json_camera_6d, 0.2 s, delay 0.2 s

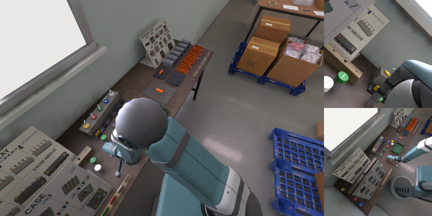R -269 236 766, -23 46 86, -84 -54 7, 6, tips 15 31 124, 15 62 126, 7 44 74. Base. Camera 910, 0 -58 -82
{"arm": {"position": [-0.269, 0.236, 0.766], "rotation": [-0.492, 0.707, -0.508, -0.840, -0.538, 0.065], "gripper": 0.006, "thumb": [0.015, 0.031, 0.124], "index": [0.015, 0.062, 0.126], "middle": [0.007, 0.044, 0.074]}, "base": [0.000, 0.000, 0.000]}

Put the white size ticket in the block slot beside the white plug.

{"arm": {"position": [-0.269, 0.237, 0.766], "rotation": [-0.493, 0.708, -0.506, -0.840, -0.539, 0.064], "gripper": 0.007, "thumb": [0.015, 0.032, 0.124], "index": [0.015, 0.062, 0.126], "middle": [0.006, 0.044, 0.073]}, "base": [-0.105, 0.000, -0.008]}
